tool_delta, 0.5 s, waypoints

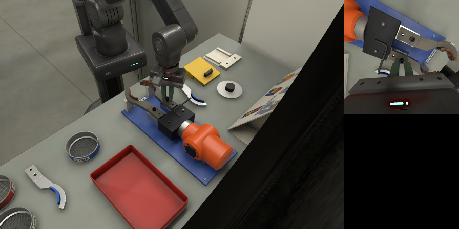R -5 619 611, 0 100 0, -96 0 27, 12. Base. Camera 723, 1 76 65, 100 -2 0

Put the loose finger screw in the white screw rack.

R500500500500500415496
